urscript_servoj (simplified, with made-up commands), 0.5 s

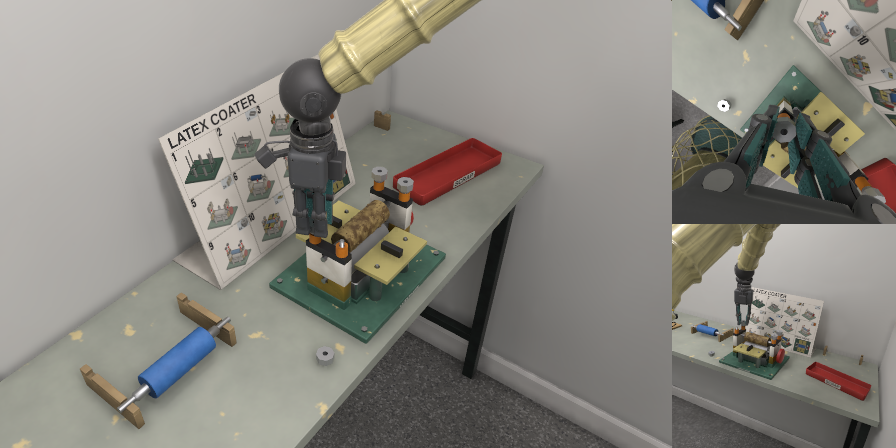R joints 142 30 20 102 -46 -54 21, 746 -299 179, 0 -1 -100, 15 -99 1, 24. Torso joints 605. Base. Camera 432 396 792, 29 -72 -63, -93 -37 0
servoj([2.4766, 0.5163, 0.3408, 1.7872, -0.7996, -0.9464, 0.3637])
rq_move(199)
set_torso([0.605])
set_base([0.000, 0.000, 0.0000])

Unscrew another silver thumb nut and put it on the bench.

servoj([2.3837, 0.6724, 0.5417, 1.7846, -0.9978, -1.0889, -0.6324])
rq_move(255)
set_base([0.000, 0.000, 0.0003])
